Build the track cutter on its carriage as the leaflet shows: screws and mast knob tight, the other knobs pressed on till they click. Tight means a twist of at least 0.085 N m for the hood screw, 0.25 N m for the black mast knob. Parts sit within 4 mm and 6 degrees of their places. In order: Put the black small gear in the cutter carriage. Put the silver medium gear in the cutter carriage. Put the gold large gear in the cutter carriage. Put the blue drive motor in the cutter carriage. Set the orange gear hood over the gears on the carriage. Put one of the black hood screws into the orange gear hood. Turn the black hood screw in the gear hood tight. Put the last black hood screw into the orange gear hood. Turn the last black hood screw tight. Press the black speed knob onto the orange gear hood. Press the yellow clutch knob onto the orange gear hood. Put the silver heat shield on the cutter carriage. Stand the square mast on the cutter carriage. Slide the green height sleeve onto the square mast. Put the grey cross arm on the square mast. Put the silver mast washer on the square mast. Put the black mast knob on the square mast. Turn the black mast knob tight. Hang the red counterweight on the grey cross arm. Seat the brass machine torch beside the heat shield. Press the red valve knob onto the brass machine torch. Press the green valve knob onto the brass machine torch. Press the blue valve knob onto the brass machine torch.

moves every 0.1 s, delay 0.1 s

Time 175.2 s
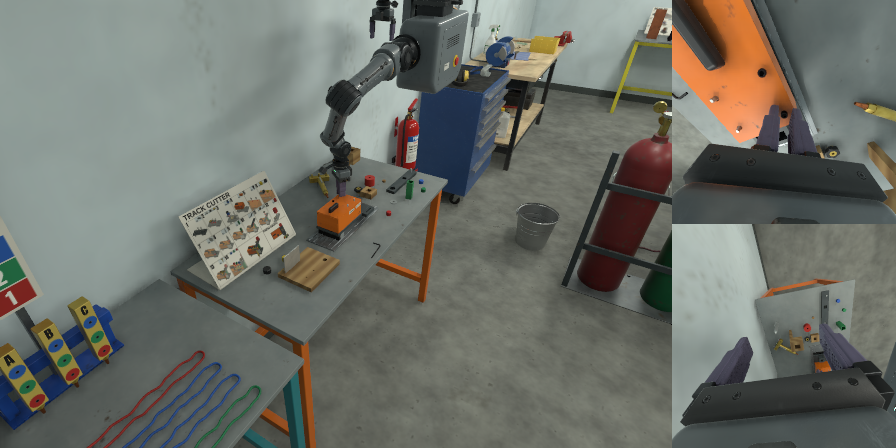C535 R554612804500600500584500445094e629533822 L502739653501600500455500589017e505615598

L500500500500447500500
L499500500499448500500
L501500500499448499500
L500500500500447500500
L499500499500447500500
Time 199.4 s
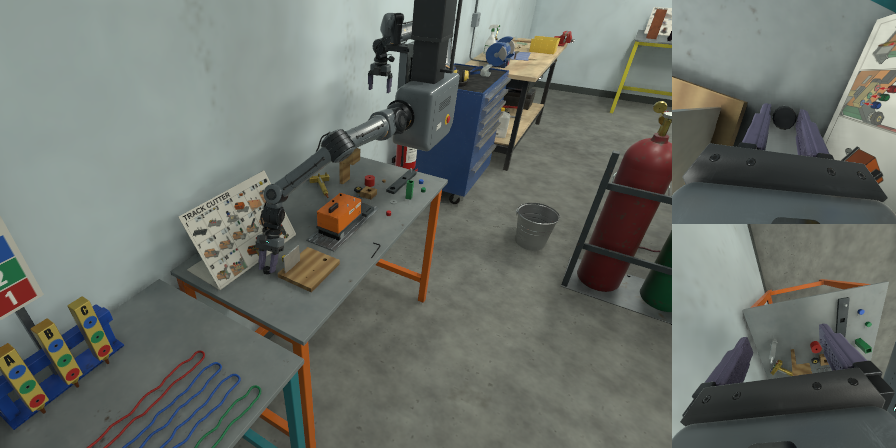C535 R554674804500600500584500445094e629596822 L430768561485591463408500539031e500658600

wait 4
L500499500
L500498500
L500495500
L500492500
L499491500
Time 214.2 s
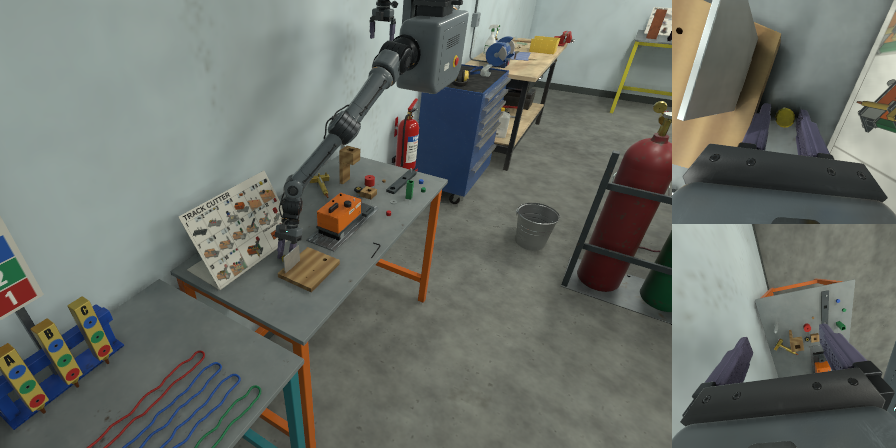C535 R554612804500600500584500445094e629534822 L446768578484592463408500539038e505646613

hold
hold
hold
hold
hold
hold
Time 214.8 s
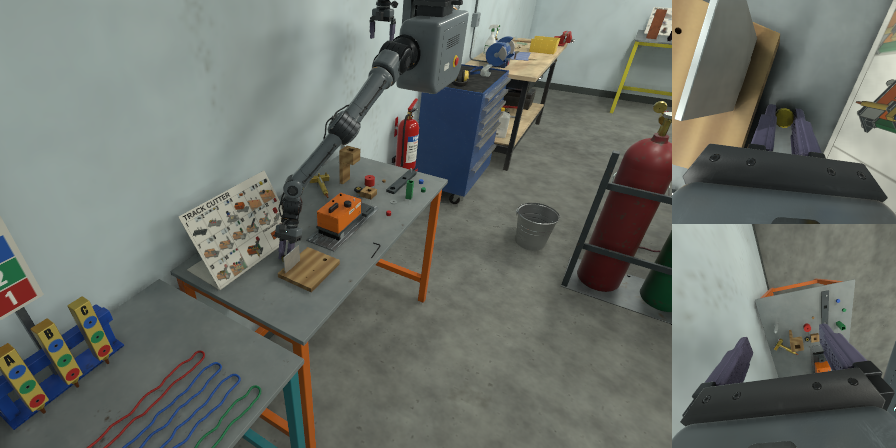C535 R554612804500600500584500445094e629534822 L446768578484592463408500539024e505646613

hold
L501495500
L501489500
L500480499
L499473500
L499465500
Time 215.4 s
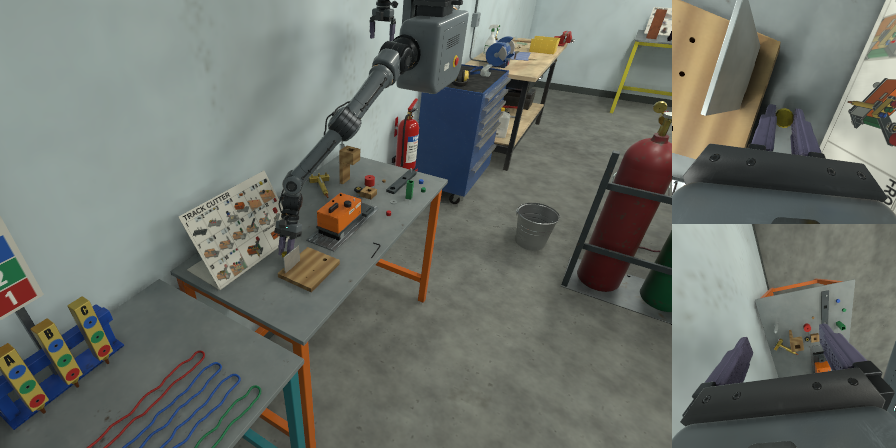C535 R554612804500600500584500445094e629534822 L446762579484591463408500539024e506641609

L500459500
L502458501500499500500
L504461503500497499500
L511467510501492499500
L519474516501486500500
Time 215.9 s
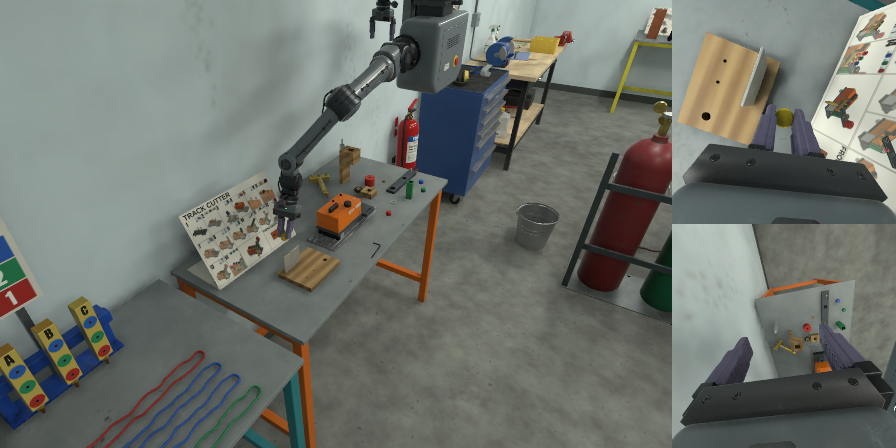C535 R554612804500600500584500445094e629534822 L448740580485591462407500536024e505619599

L529482524500479500500
L537488531500474499500
L541492535500471499500
L542493536500470499500
L542493537500470499500
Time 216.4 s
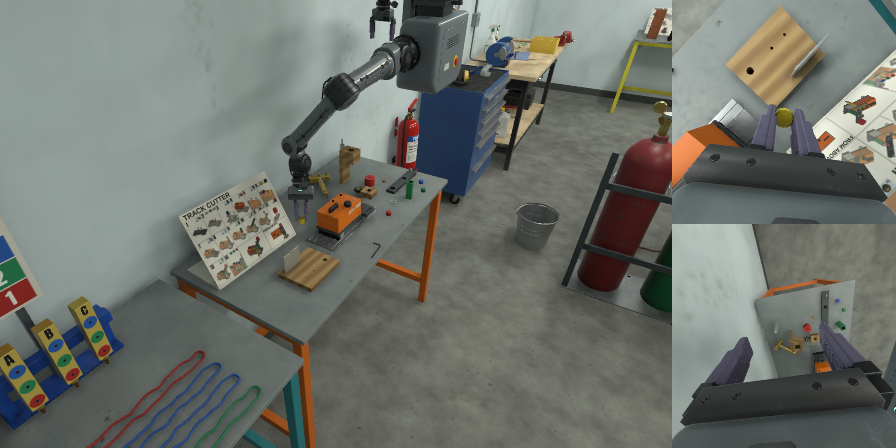C535 R554612804501600500584499445094e629534822 L466732595503592460400500493024e503610598

L542493538500469499500
L543494538500469500500
L543495539500469500500
L543495539501469499500
L542494539501469499500
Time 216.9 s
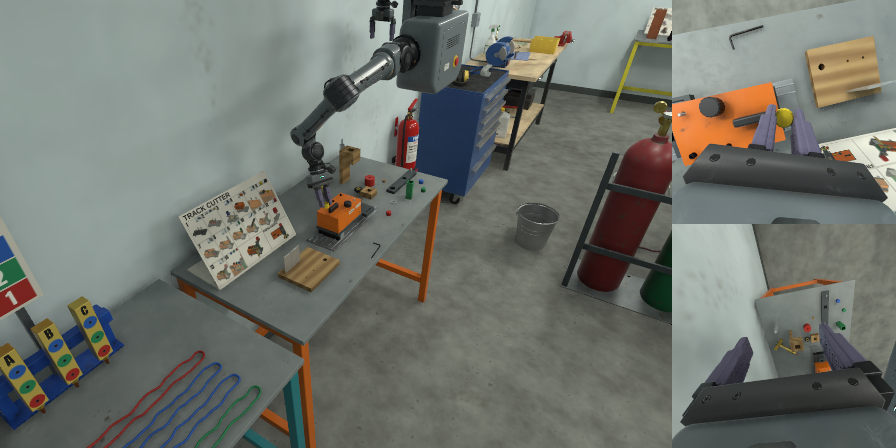C535 R554612804501600500584500445094e629534822 L489728615524592468420499440024e503611598

L542493539501469499500
L541494540501470499500
L537496537500472499500
L533500532500475499500
L524506524501482500500
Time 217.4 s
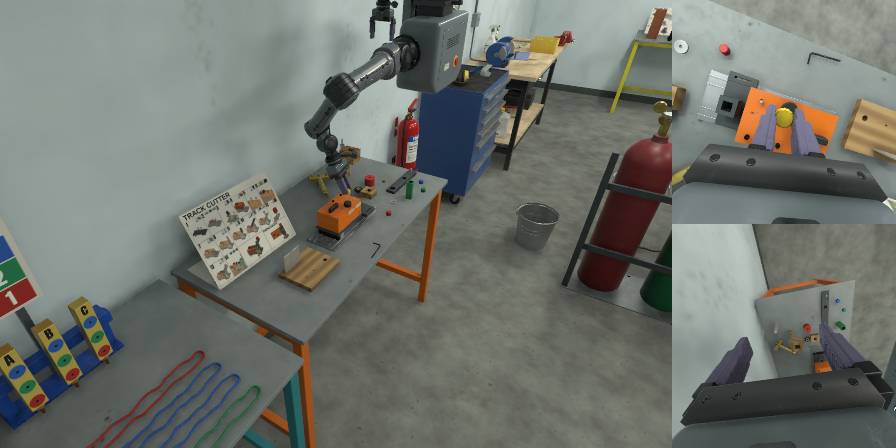C535 R554612804500600500584500445094e629534822 L513725636538591486467499406024e503610598

L515511516501488500500
L507515508
L503517502500498500500
L500513500
L500508500
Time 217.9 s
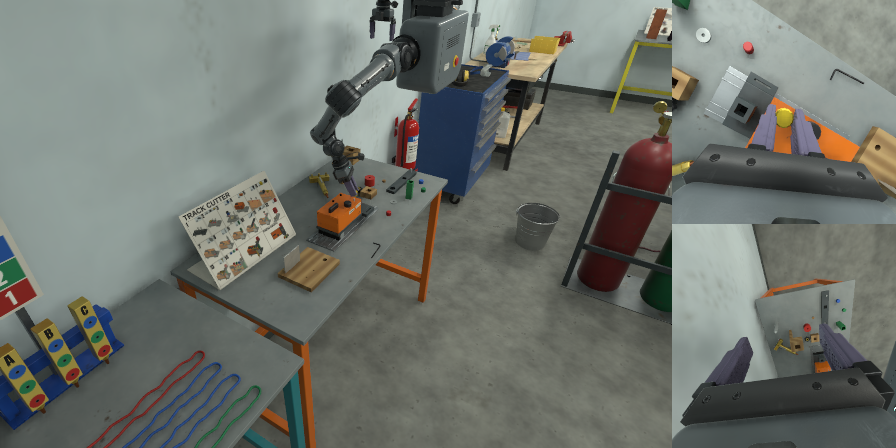C535 R554612804500600500584499445094e629534822 L517732640539591491478500402024e505616598

hold
L500501500
hold
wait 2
L500502500
L499503500
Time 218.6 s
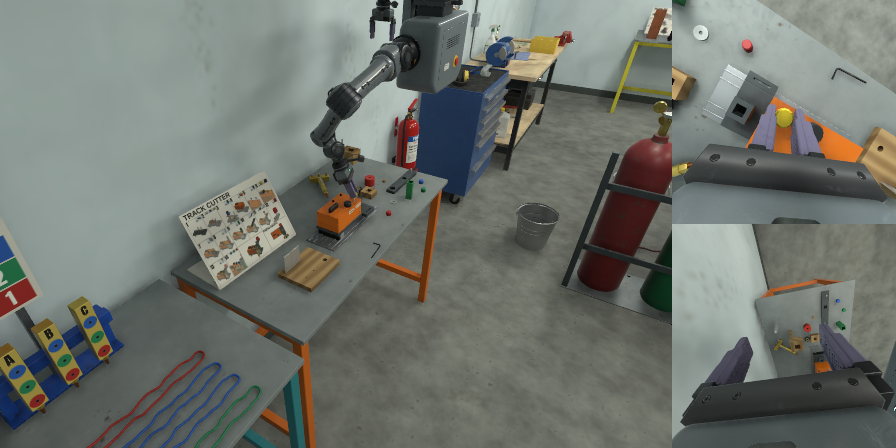C535 R554612804500600500584500445094e629534822 L517733641539592491478500403024e505617598

L499505500
L500505500
L501505500
L500506500
L499506500
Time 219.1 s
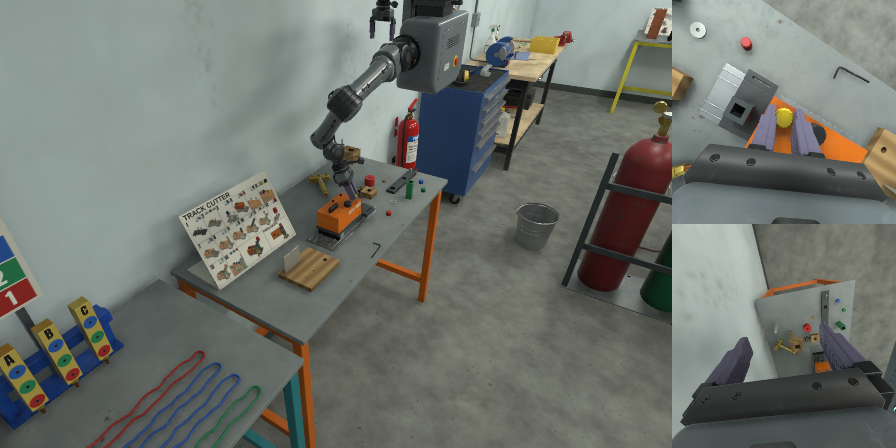C535 R554612804500600500584500445094e629534822 L517736641539592491478500403024e506620598

L500505500
L500505500
L500506500
L500508500
L500500500500500500500
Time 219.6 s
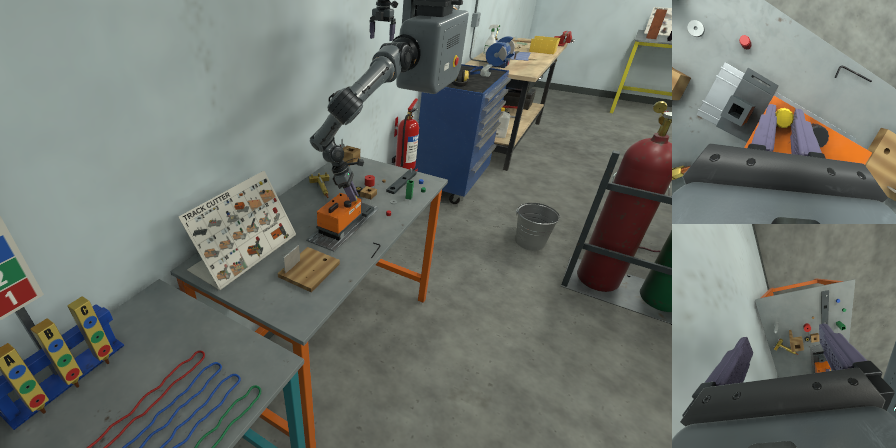C535 R553612804500600500584500445094e629534822 L517738641540591491478500403024e506622599

hold
hold
hold
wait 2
L500500500500500501514
L500500500500500501509
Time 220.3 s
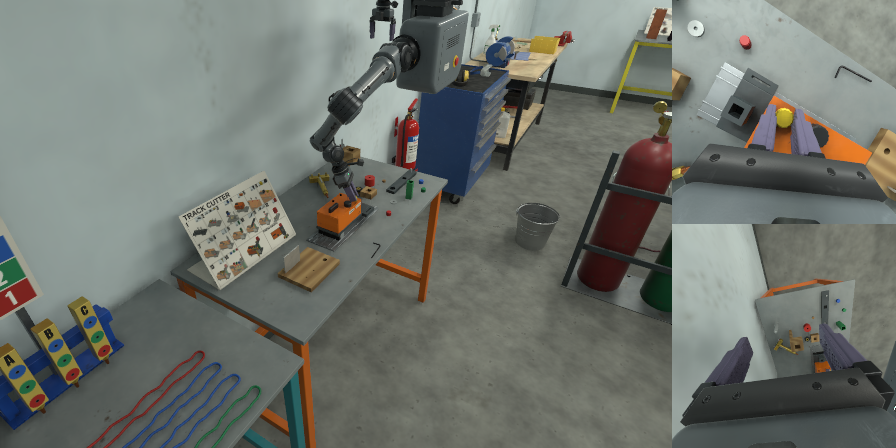C535 R554612804500600500584500445094e629534822 L517738641540591491478500403024e506622599

hold
hold
hold
hold
hold
